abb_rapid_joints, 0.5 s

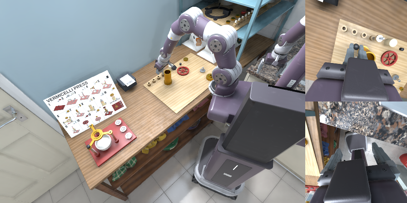R joints -24 22 20 112 0 26 24, 370 -50 180, 0 0 -100, 0 -100 0, 94. L joints 71 22 41 89 3 5 -3, 207 622 148, 12 36 -93, 95 -32 0, 17. Torso joints 768. Base. Camera -573 215 948, 51 33 -79, 41 -90 -12
T_ROB_R: MoveAbsJ [-24.0,21.9,20.1,112.5,0.1,25.6,23.9], vmax, fine, tool0;
T_ROB_R: g_MoveTo 94.0;
T_ROB_L: MoveAbsJ [71.3,21.6,41.4,89.4,2.6,5.4,-2.7], vmax, fine, tool0;
T_ROB_L: g_MoveTo 16.8;
Set_torso [767.8];
Set_base [0.0,0.0,0.0];

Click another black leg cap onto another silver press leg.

T_ROB_R: MoveAbsJ [-24.0,21.9,20.1,112.5,0.0,25.5,23.9], vmax, fine, tool0;
T_ROB_L: MoveAbsJ [72.6,26.2,42.5,87.2,2.1,1.9,-2.3], vmax, fine, tool0;
T_ROB_L: g_MoveTo 8.5;
